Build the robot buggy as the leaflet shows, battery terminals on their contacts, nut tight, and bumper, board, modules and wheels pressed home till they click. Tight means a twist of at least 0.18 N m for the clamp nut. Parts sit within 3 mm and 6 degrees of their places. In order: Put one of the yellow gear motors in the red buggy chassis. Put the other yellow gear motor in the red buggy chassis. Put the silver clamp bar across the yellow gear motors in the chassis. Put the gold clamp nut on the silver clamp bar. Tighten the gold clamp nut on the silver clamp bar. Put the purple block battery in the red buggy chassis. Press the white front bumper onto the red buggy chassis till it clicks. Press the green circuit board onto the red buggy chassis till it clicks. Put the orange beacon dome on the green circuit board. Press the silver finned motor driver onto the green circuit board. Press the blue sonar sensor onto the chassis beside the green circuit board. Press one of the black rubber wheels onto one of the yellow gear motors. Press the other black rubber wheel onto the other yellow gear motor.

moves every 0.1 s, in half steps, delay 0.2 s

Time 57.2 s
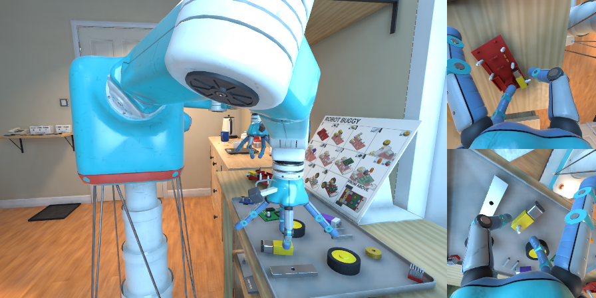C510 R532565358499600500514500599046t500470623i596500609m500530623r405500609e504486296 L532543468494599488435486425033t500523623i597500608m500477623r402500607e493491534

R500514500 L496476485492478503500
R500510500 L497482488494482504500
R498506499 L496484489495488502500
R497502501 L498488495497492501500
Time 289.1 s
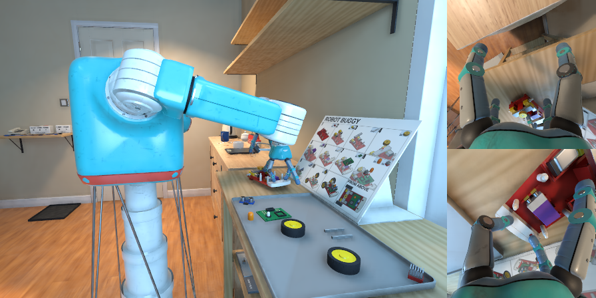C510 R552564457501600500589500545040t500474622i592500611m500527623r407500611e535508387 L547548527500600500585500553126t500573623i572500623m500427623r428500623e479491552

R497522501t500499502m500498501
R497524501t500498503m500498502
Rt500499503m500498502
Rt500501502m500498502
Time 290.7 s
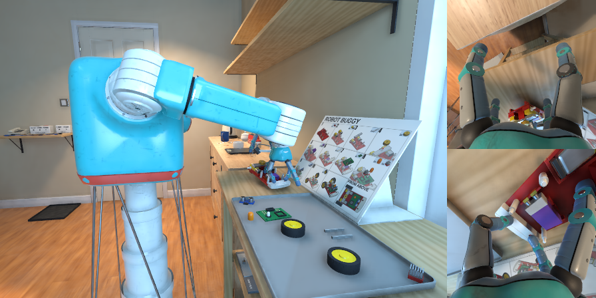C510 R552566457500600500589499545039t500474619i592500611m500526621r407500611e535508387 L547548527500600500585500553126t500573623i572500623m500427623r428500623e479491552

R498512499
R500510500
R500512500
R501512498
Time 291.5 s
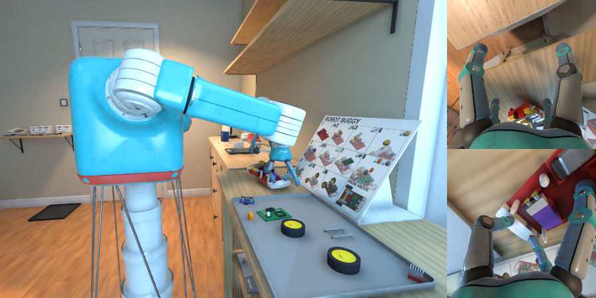C510 R552565457500600500589500545038t500475622i592500611m500527622r407500611e535508387 L547548527500600500585500553126t500573623i572500623m500427623r428500623e479491552

R499508497
hold
R501508498
hold
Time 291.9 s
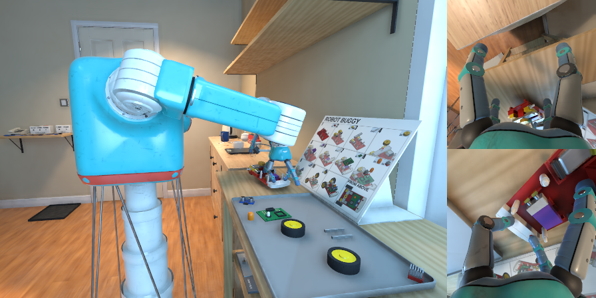C510 R551565457500600500589500545038t500476622i592500611m500527622r407500611e535508387 L547548527500600500585500553126t500573623i572500623m500427623r428500623e479491552

hold
hold
R501506498
hold
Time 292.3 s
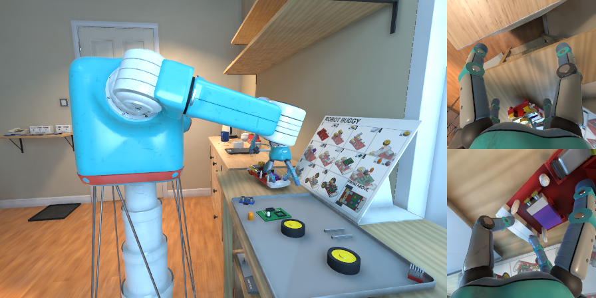C510 R551565457500600500589500545038t500476622i592500611m500527622r407500611e535508387 L547548527500600500585500553126t500573623i572500623m500427623r428500623e479491552

R502506496t500499502m500499502
R502504496t500499503m500496502
Rt500500503m500494502
Rm500496502
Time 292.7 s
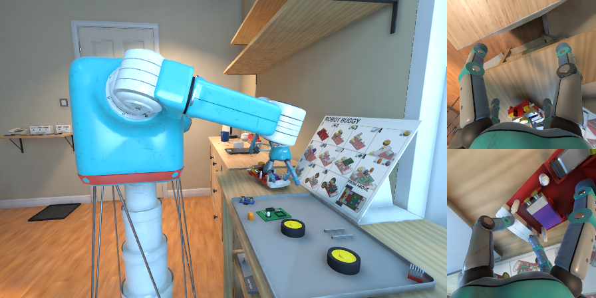C510 R552565457500600500589500545038t500475623i592500611m500526623r407500611e535508387 L547548527500600500585500553126t500573623i572500623m500427623r428500623e479491552

Rm500498501
R497506496m500501500
R497506496
R497504496
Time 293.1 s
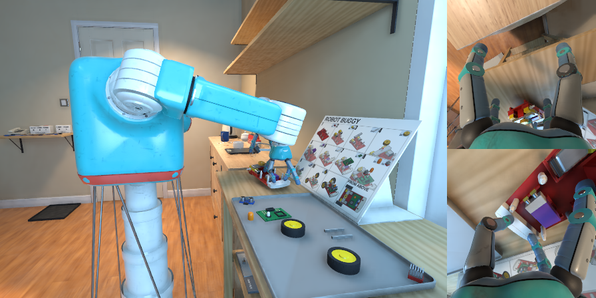C510 R552564457501600500589499545037t500475625i592500611m500524624r407500611e535508387 L547548527500600500585500553126t500573623i572500623m500427623r428500623e479491552

hold
R500502496
Rm500503499
hold
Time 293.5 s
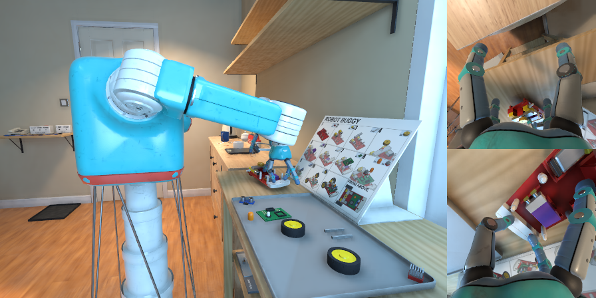C510 R552564458500600500589500545037t500475625i592500611m500525624r407500611e535508387 L547549527500600500585500553126t500573623i572500623m500427623r428500623e479491552

R500502496m500505498
Rm500506500
R502502496m500506501
Rm500504503
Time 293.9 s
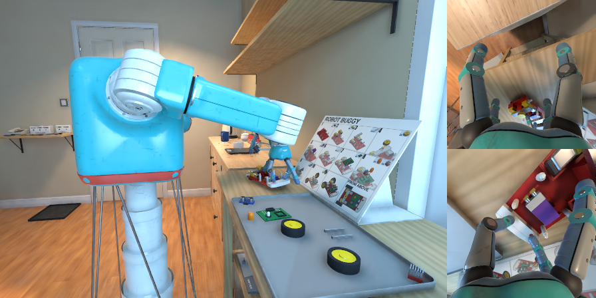C510 R551564457500600500589500545038t500476625i592500611m500527621r407500611e535508387 L547549527500600500585500553126t500573623i572500623m500427623r428500623e479491552

R499500497
R499500497
R501500498
hold
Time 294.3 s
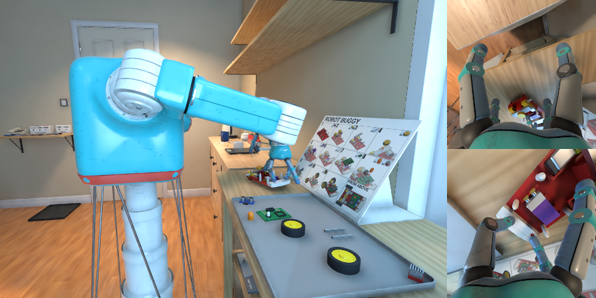C510 R552564457500600500589500545039t500477624i592500611m500529623r407500611e535508387 L547549527500600500585500553126t500573623i572500623m500427623r428500623e479491552

R499498497
Rm500495499
Rm500494499
hold
Rm500499500
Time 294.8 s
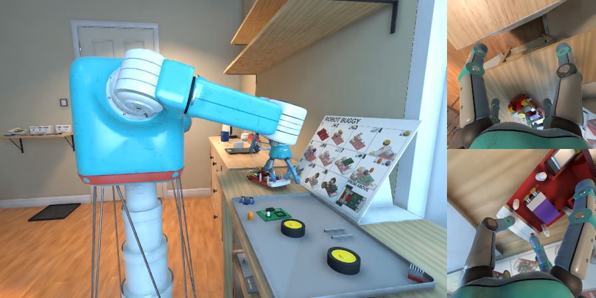C510 R552564457500600500589500545039t500477625i592500611m500528624r407500611e535507387 L547548527500600500585500553126t500573623i572500623m500427623r428500623e479491552

hold
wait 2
R500496500m500501500
R500494500
R498492499
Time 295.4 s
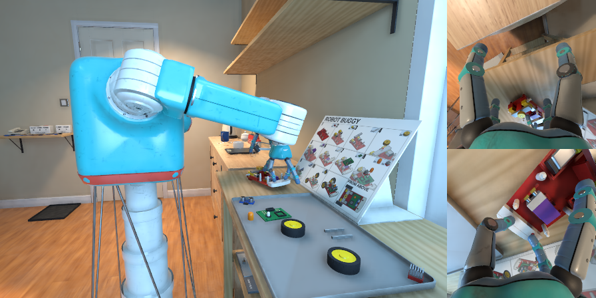C510 R552564457500600500589500545036t500477625i592500611m500526623r407500611e535507387 L547548527500600500585500553126t500573623i572500623m500427623r428500623e479491552

R498490499
R498492499
R498494499
hold
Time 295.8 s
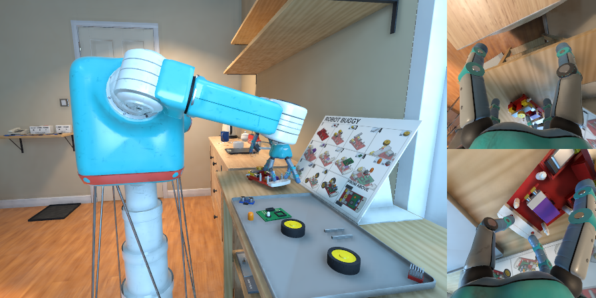C510 R552563457500600500589500545037t500476625i592500611m500526623r407500611e535507387 L547548527500600500585500553126t500573623i572500623m500427623r428500623e479491552

R498494499
hold
hold
hold
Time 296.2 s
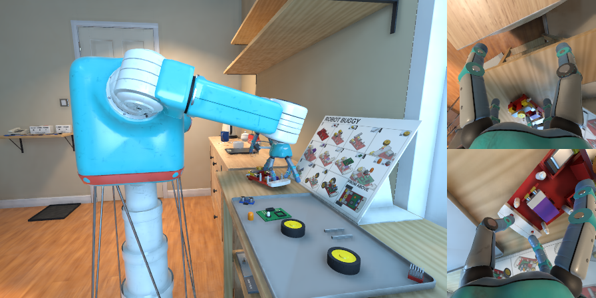C510 R552562457500600500589500545037t500476625i592500611m500526623r407500611e535507387 L547548527500600500585500553126t500573623i572500623m500427623r428500623e479491552

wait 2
Rt500498498i489500508
Ri485500509
Ri485500509
Ri484500508
Ri485500506
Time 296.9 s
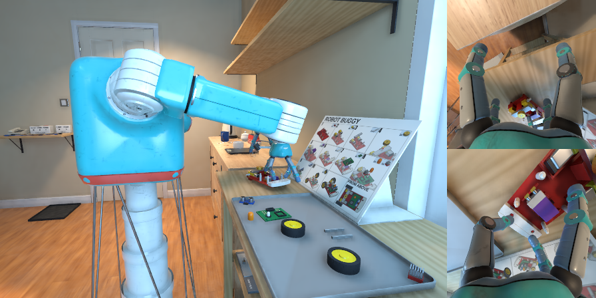C510 R552562457500600500589500545039t500474623i580500619m500526623r407500611e535507387 L547548527500600500585500553126t500573623i572500623m500427623r428500623e479491552

Ri488500504
Ri491500502
Ri493500501
Ri493500501
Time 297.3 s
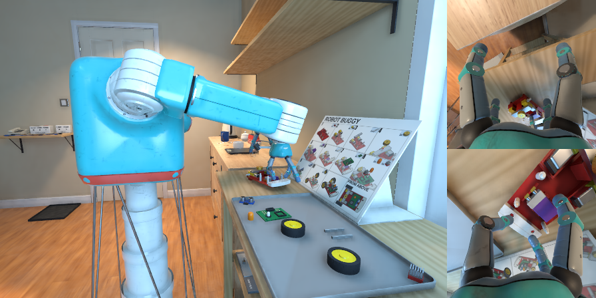C510 R552562457500600500589500545039t500474623i566500625m500526623r407500611e535507387 L547548527500600500585500553126t500573623i572500623m500427623r428500623e479491552

Ri493500501
Ri494500500
Ri495500500
Ri495500499
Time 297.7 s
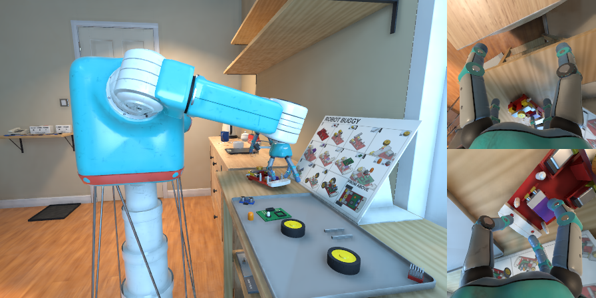C510 R552562457500600500589500545039t500474623i558500626m500526623r407500611e535507387 L547548527500600500585500553126t500573623i572500623m500427623r428500623e479491552

R497500501504500502500i495500499
R497500501507498504500i495500499
R497500501509496504500i495500499
R497502501511498505500i495500499
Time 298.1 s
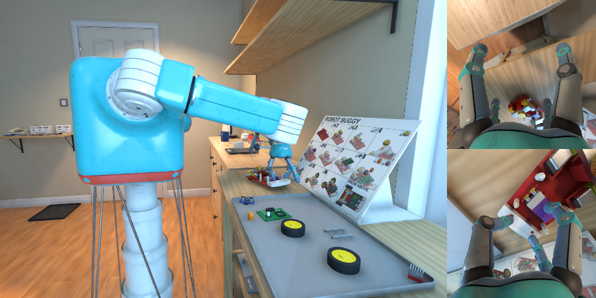C510 R552562457499600502589500546039t500474623i552500625m500526623r407500611e535508386 L547548527500600500585500553126t500573623i572500623m500427623r428500623e479491552

R498502499509498504500i495500499
R498500499509496504500i497500499
R497498501
hold
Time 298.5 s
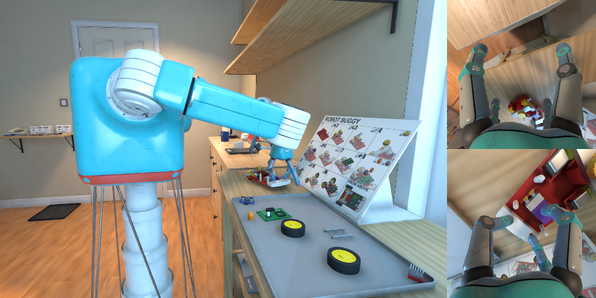C510 R551563458495599510588500548039t500474623i547500623m500526623r407500611e536510383 L547548527500600500585500553126t500573623i572500623m500427623r428500623e479491552

hold
hold
R500500500
hold
R498500499
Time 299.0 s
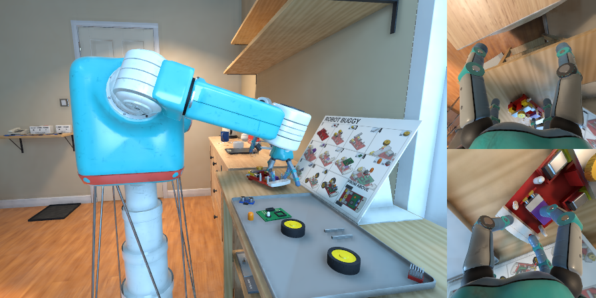C510 R551563458495599510588500548039t500474623i546500623m500526623r407500611e536510383 L547548527500600500585500553126t500573623i572500623m500427623r428500623e479491552

R498502499
R498504499
R497504501
R497506501
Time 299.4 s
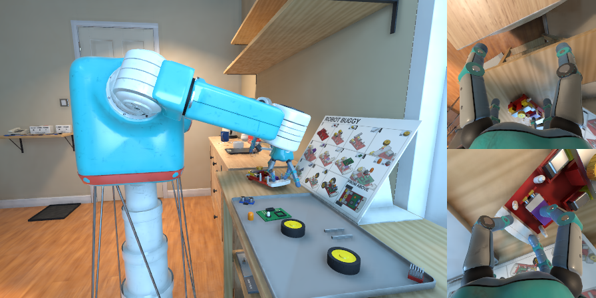C510 R552564458495599510588499548039t500474623i546500623m500526623r407500611e535510383 L547548527500600500585500553126t500573623i572500623m500427623r428500623e479491552

R497510501t500499501m500501501
R496512498
R496514498m500502502
R496516498t500500502m500503502
R498520499
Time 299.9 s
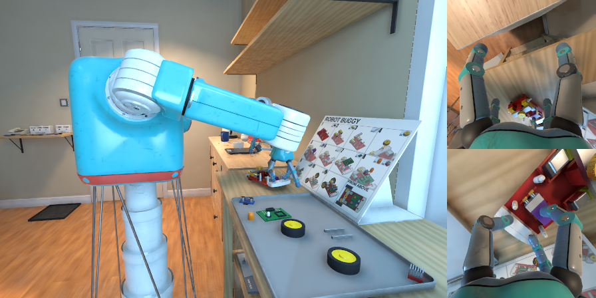C510 R552564458495599511588499548039t500473623i546500623m500526623r407500611e535510383 L547548527500600500585500553126t500573623i572500623m500427623r428500623e479491552

R497522501
R497524501
R497526501t500501498m500502501
Rm500503501
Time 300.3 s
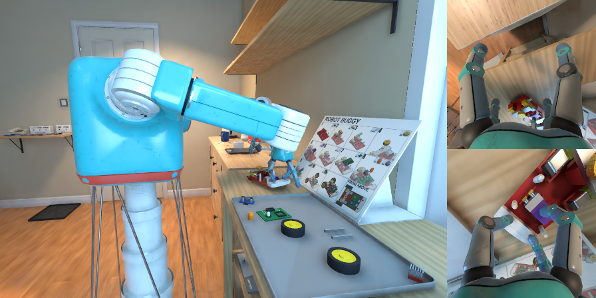C510 R552564458495599511588499548039t500473624i546500623m500525622r407500611e535510383 L546548527500600500585500553126t500573623i572500623m500427623r428500623e479491552

Rt500502497m500505502
Rm500505503
Rt500503500m500503503
Rt500503503m500502503
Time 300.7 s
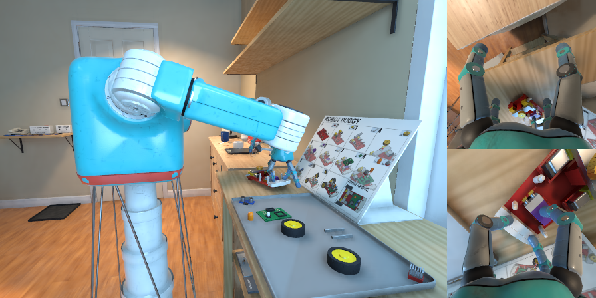C510 R552564458495599511588499548040t500473621i546500623m500526622r407500611e535511383 L546548527500600500585500553126t500573623i572500623m500427623r428500623e479491552

hold
Rt500500503m500501501
Rt500500503m500501502
Rt500499502m500502502
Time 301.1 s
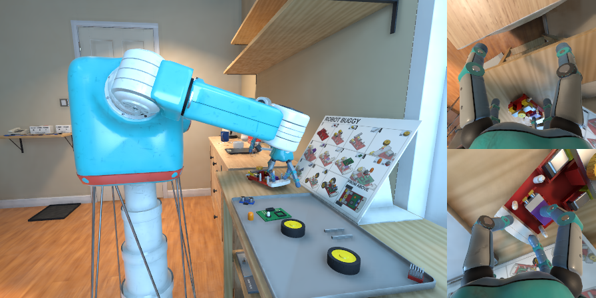C510 R552564458495599511588499548039t500474623i546500623m500526623r407500611e535510383 L546548527500600500585500553126t500573623i572500623m500427623r428500623e479491552

hold
Rt500502499m500504503
Rt500503497m500505503
R496526498499502502500
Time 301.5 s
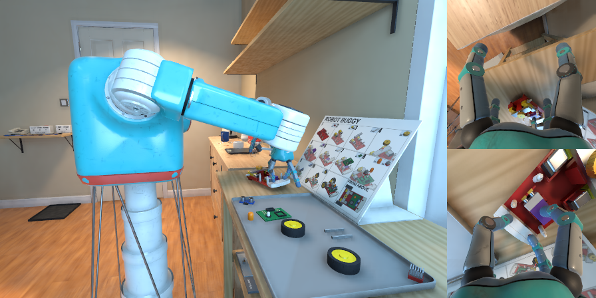C510 R552564458495599511588499548039t500472625i546500623m500524622r407500611e535510383 L546548527500600500585500553126t500573623i572500623m500427623r428500623e479491552

R496528498501500503500
R496528498501500503500
R496528498501500503500
R496530498503500504500
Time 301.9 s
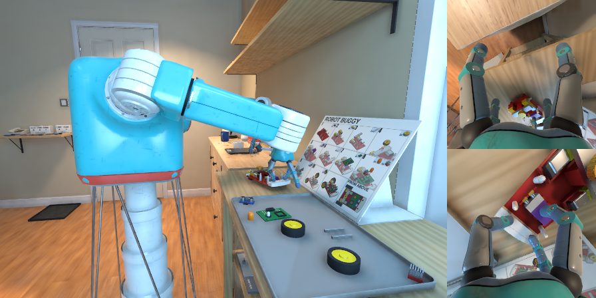C510 R552564458494599512588499548039t500474621i546500623m500527623r407500611e535511382 L546548527500600500585500553126t500573623i572500623m500427623r428500623e479491552

R496532498
R496532498501500503500
hold
hold
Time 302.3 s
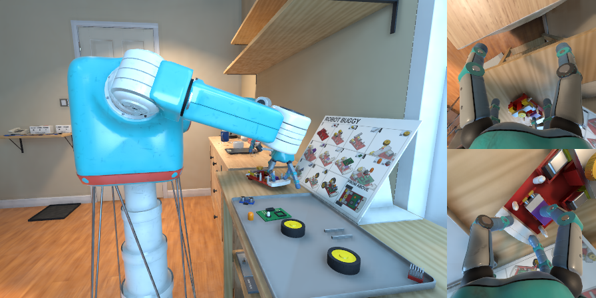C510 R552564458493599515588499548039t500474621i546500623m500527623r407500611e535512381 L546548527500600500585500553126t500573623i572500623m500427623r428500623e479491552

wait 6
R496530498
hold
R496528498
R496526498496500500500
R496524498
R496522498496500500500
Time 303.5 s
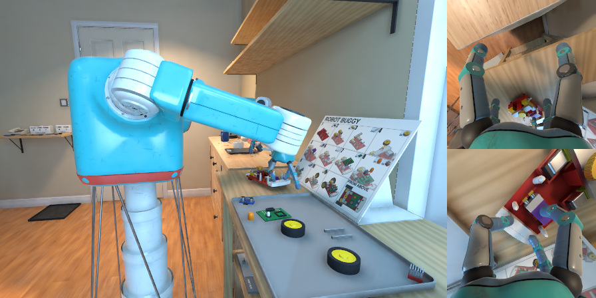C510 R552564458493599515588499548039t500474621i546500623m500527623r407500611e535512381 L546548527500600500585500553126t500573623i572500623m500427623r428500623e479491552

R498518499
R498516499496500500500
R498514499
R498512499
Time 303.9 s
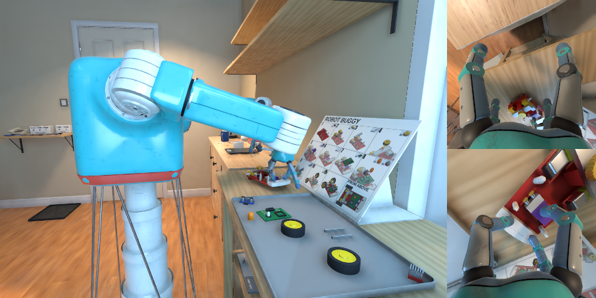C510 R552564458493599514588499548039t500475621i546500623m500527623r407500611e535511381 L547548527500600500585500553126t500573623i572500623m500427623r428500623e479491552

R496510498496500498500t500497504m500499500
R496508498t500496505m500498500
R498506499t500495505m500497499
R498506499497500501500t500495504
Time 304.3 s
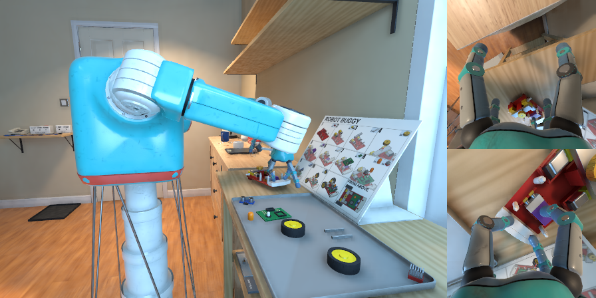C510 R551564458494599512588499548039t500474624i546500623m500526623r407500611e535511382 L547548527500600500585500553126t500573623i572500623m500427623r428500623e479491552

R496506498t500496501m500501500
Rt500498499m500503502
hold
R496504498
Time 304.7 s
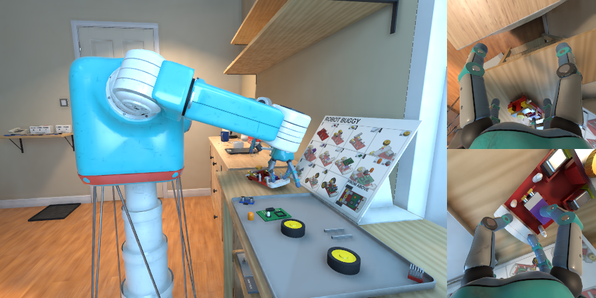C510 R552564458494599512588499548038t500472625i546500623m500524622r407500611e535511382 L547548527500600500585500553126t500573623i572500623m500427623r428500623e479491552

R496504498
hold
R496504498498500499500t500500498m500502500
R496504498496500498500
R497502496496500498500t500500497m500503500
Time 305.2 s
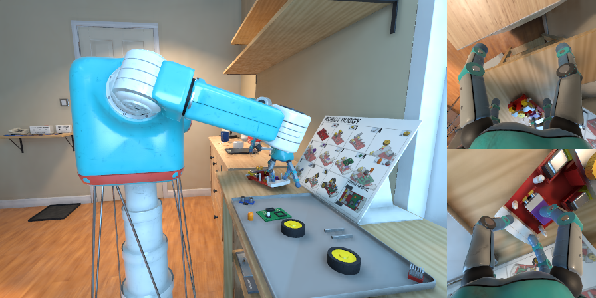C510 R552564458494599512588499548039t500474624i546500623m500526623r407500611e535511382 L547548527500600500585500553126t500573623i572500623m500427623r428500623e479491552

R499498497495500497500t500499499
R500494496493500496500t500499500
R500490496491500496500t500499501m500501501
R501488498491500496500t500500502m500499502
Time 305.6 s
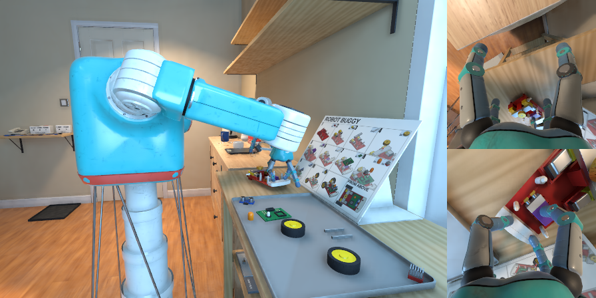C510 R551564458496600508588500548041t500474621i546500623m500528623r407500611e535510383 L547548527500600500585500553126t500573623i572500623m500427623r428500623e479491552

R500488500494500495500m500498501
R501492498494500495500m500498500
R499494497
R498496499498500499500
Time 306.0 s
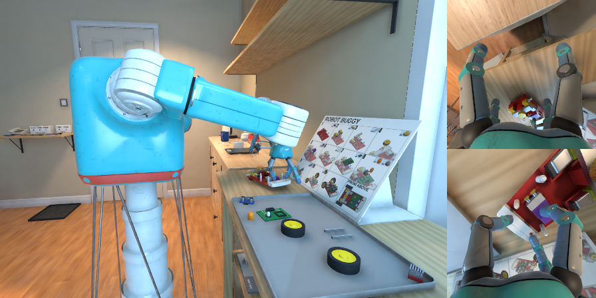C510 R552562457499600502588499548041t500473623i546500623m500527624r407500611e535508386 L547548527500600500585500553126t500573623i572500623m500427623r428500623e479491552

R498496499498500499500m500500499
hold
hold
hold
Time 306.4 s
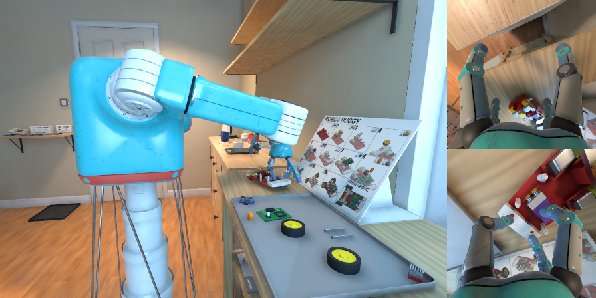C510 R552562457500600500588500548040t500473623i546500623m500526623r407500611e535507386 L547548527500600500585500553126t500573623i572500623m500427623r428500623e479491552

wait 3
R501494498
R502492496e504490497
R502490496
R502490496
hold
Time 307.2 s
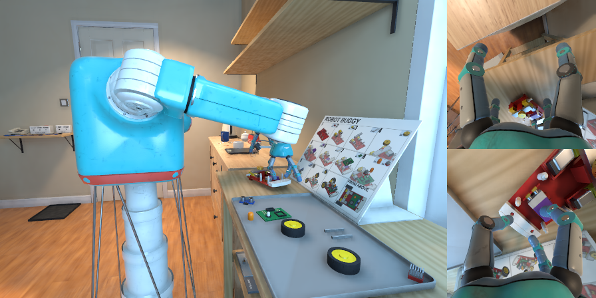C510 R553561456500600500588500548040t500473623i546500623m500527623r407500611e536506386 L547548527500600500585500553126t500573623i572500623m500427623r428500623e479491552

R498496499
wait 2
Rt500492500i542500491m500508500r497500498
Rt500483500i544500491m500517500
Rt500476500i539500489m500524500r497500498
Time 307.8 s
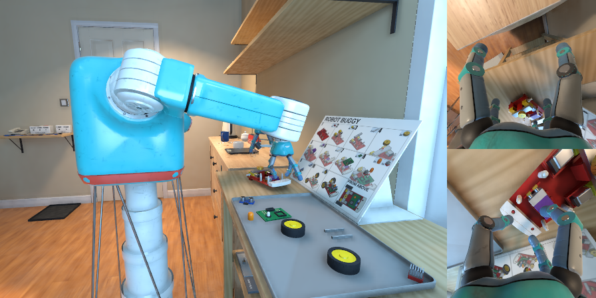C510 R553560456500600500588500548040t500473623i547500623m500527623r407500611e536505386 L547548527500600500585500553126t500573623i572500623m500427623r428500623e479491552

Rt500473500i518500491m500528500
Ri510500492
hold
hold
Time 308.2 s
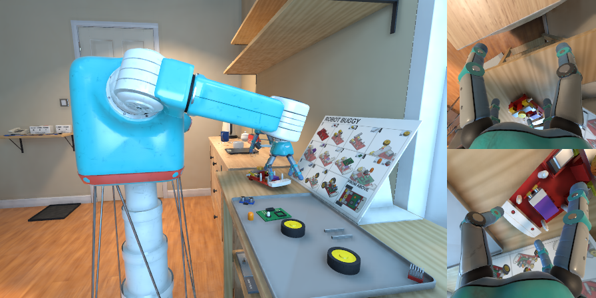C510 R553560456500600500588500548092t500447624i591500613m500552624r404500608e536505386 L547548527500600500585500553126t500573623i572500623m500427623r428500623e479491552

hold
hold
hold
hold
hold
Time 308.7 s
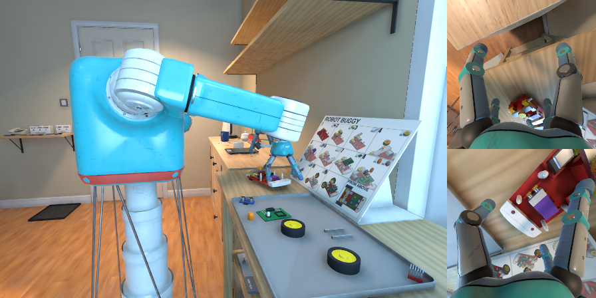C510 R553560456500600500588500548106t500440624i593500611m500560623r404500609e536505386 L547548527500600500585500553126t500573623i572500623m500427623r428500623e479491552

R499498497
hold
R498498499
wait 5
R498500499
R498504499
R498510499
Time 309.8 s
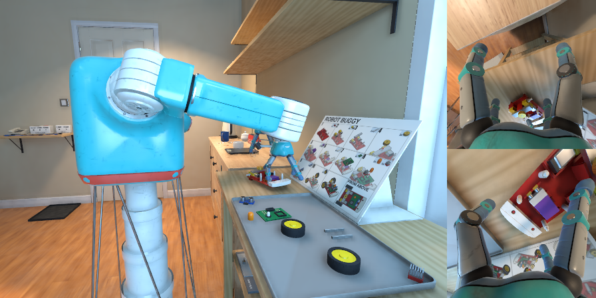C510 R553561456500600500588500548106t500440624i593500611m500560623r404500609e536506385 L547548527500600500585500553126t500573623i572500623m500427623r428500623e479491552

R498512499
R498512499
R498512499
R498514499
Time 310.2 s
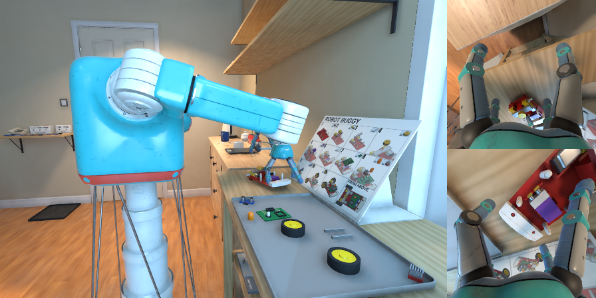C510 R553564456500600500588500548106t500440624i593500611m500560623r404500609e535507386 L547548527500600500585500553126t500573623i572500623m500427623r428500623e479491552

R498512499
R498508499
R498504499
hold
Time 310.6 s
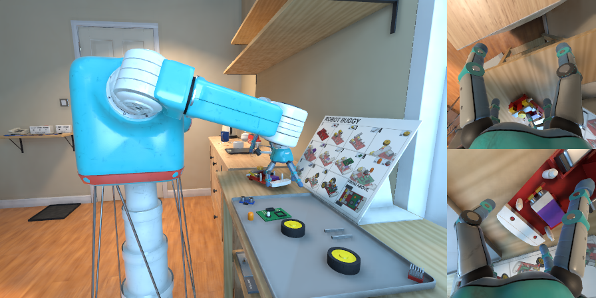C510 R553567456500600500588500548106t500440624i593500611m500560623r404500609e535509386 L547548527500600500585500553126t500573623i572500623m500427623r428500623e479491552

hold
hold
Rt500506500m500495500
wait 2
Rm500495500
